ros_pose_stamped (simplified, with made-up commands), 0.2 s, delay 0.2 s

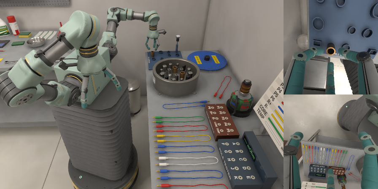R 290 -317 1233, 0 0 -100, 0 100 0, 142, tips 0 -82 147, 71 41 147, -71 41 147. L 205 640 933, 0 0 -100, 87 -49 0, 43, tips 0 30 146, 26 -15 146, -26 -15 146. Base. Camera 667 -841 1707, -28 73 -63, 94 34 -2
right_pose: {position: {x: 0.2899, y: -0.3173, z: 1.2329}, orientation: {x: -0.001, y: -1.000, z: 0.000, w: 0.002}}
right_gripper: {position: 0.1421}
right_thumb: {thumb_x: 0.0000, thumb_y: -0.0818, thumb_z: 0.1467}
right_index: {index_x: 0.0707, index_y: 0.0408, index_z: 0.1467}
right_middle: {middle_x: -0.0708, middle_y: 0.0407, middle_z: 0.1467}
left_pose: {position: {x: 0.2047, y: 0.6404, z: 0.9330}, orientation: {x: -0.864, y: -0.504, z: 0.000, w: 0.001}}
left_gripper: {position: 0.0433}
left_thumb: {thumb_x: 0.0000, thumb_y: 0.0299, thumb_z: 0.1464}
left_index: {index_x: 0.0257, index_y: -0.0145, index_z: 0.1464}
left_middle: {middle_x: -0.0256, middle_y: -0.0149, middle_z: 0.1464}
base: {forward: 0.0000, left: 0.0000, turn_left: 0.000}

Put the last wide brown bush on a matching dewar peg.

right_pose: {position: {x: 0.2895, y: -0.3173, z: 1.2330}, orientation: {x: -0.001, y: -1.000, z: 0.000, w: 0.002}}
right_index: {index_x: 0.0707, index_y: 0.0407, index_z: 0.1468}
right_middle: {middle_x: -0.0707, middle_y: 0.0407, middle_z: 0.1468}
left_pose: {position: {x: 0.2046, y: 0.6404, z: 0.9260}, orientation: {x: -0.864, y: -0.504, z: -0.001, w: 0.001}}
left_gripper: {position: 0.0432}
left_thumb: {thumb_x: 0.0000, thumb_y: 0.0295, thumb_z: 0.1459}
left_index: {index_x: 0.0260, index_y: -0.0147, index_z: 0.1465}
left_middle: {middle_x: -0.0256, middle_y: -0.0145, middle_z: 0.1463}
